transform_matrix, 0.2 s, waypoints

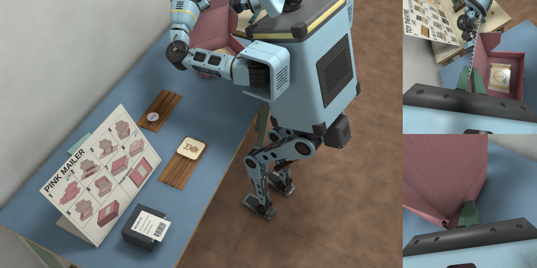R 551 -133 864, -17 90 -40, 98 18 0, 0. L 562 -39 1084, 14 -66 -74, -85 31 -43, 9. Base. Camera -465 1170 2041, 42 -48 -77, -75 -66 0
right matrix: -0.069 0.984 -0.167 0.551 0.399 0.180 0.899 -0.133 0.914 -0.005 -0.405 0.864; gripper: 0.000
left matrix: -0.516 -0.846 0.137 0.562 -0.684 0.310 -0.660 -0.039 0.516 -0.434 -0.739 1.084; gripper: 0.009
base: 0.000 0.000 0.000

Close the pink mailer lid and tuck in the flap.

right matrix: -0.069 0.984 -0.167 0.551 0.399 0.181 0.899 -0.133 0.914 -0.005 -0.405 0.864
left matrix: -0.564 -0.795 0.222 0.559 -0.671 0.285 -0.684 -0.035 0.480 -0.535 -0.695 1.082
